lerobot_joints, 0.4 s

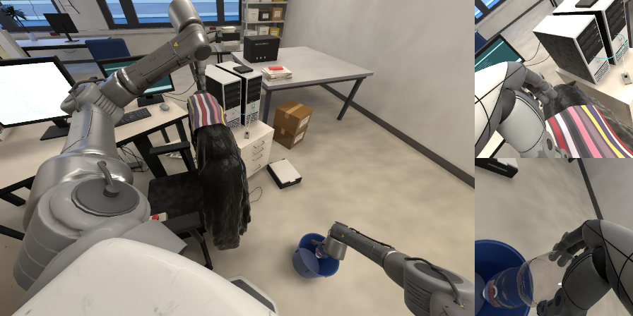R joints 48 21 -99 44 -163 39 -94, 613 -249 453, 0 -30 -95, 100 0 0, 61, tips 12 13 134, 25 90 135, 7 90 135, -11 84 131. L joints 48 78 -23 108 56 -103 76, 626 523 1143, 4 -4 -100, -68 -73 0, 83, tips 11 -1 134, 25 -101 136, 7 -101 135, -11 -101 131. Torso joints 697. Camera 124 45 1397, 59 37 -72, 53 -85 0
{"right_j1.pos": 48.3, "right_j2.pos": 21.5, "right_j3.pos": -98.9, "right_j4.pos": 43.9, "right_j5.pos": -163.5, "right_j6.pos": 39.3, "right_j7.pos": -94.0, "right_grip.pos": 59, "right_thumb_x.pos": 12.4, "right_thumb_y.pos": 12.6, "right_thumb_z.pos": 133.9, "right_index_x.pos": 25.0, "right_index_y.pos": 89.9, "right_index_z.pos": 135.5, "right_middle_x.pos": 6.6, "right_middle_y.pos": 90.2, "right_middle_z.pos": 135.3, "right_ring_x.pos": -11.2, "right_ring_y.pos": 84.5, "right_ring_z.pos": 131.3, "left_j1.pos": 47.8, "left_j2.pos": 77.9, "left_j3.pos": -22.5, "left_j4.pos": 108.4, "left_j5.pos": 56.0, "left_j6.pos": -103.3, "left_j7.pos": 75.9, "left_grip.pos": 80, "left_thumb_x.pos": 10.6, "left_thumb_y.pos": -1.5, "left_thumb_z.pos": 133.9, "left_index_x.pos": 24.7, "left_index_y.pos": -100.9, "left_index_z.pos": 135.6, "left_middle_x.pos": 6.8, "left_middle_y.pos": -100.5, "left_middle_z.pos": 135.0, "left_ring_x.pos": -11.3, "left_ring_y.pos": -101.4, "left_ring_z.pos": 131.4, "t1.pos": 697.4}

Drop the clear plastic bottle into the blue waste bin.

{"right_j1.pos": 48.3, "right_j2.pos": 21.5, "right_j3.pos": -98.9, "right_j4.pos": 43.9, "right_j5.pos": -163.5, "right_j6.pos": 39.3, "right_j7.pos": -93.9, "right_grip.pos": 62, "right_thumb_x.pos": 12.4, "right_thumb_y.pos": 11.9, "right_thumb_z.pos": 134.0, "right_index_x.pos": 25.2, "right_index_y.pos": 91.8, "right_index_z.pos": 135.5, "right_middle_x.pos": 6.6, "right_middle_y.pos": 92.7, "right_middle_z.pos": 135.4, "right_ring_x.pos": -11.2, "right_ring_y.pos": 86.6, "right_ring_z.pos": 131.3, "left_j1.pos": 47.8, "left_j2.pos": 77.9, "left_j3.pos": -22.5, "left_j4.pos": 108.5, "left_j5.pos": 56.0, "left_j6.pos": -103.3, "left_j7.pos": 75.9, "left_grip.pos": 80, "left_thumb_x.pos": 10.8, "left_thumb_y.pos": -1.3, "left_thumb_z.pos": 133.9, "left_index_x.pos": 24.6, "left_index_y.pos": -101.1, "left_index_z.pos": 135.6, "left_middle_x.pos": 6.8, "left_middle_y.pos": -100.7, "left_middle_z.pos": 135.0, "left_ring_x.pos": -11.3, "left_ring_y.pos": -101.4, "left_ring_z.pos": 131.3, "t1.pos": 697.4}
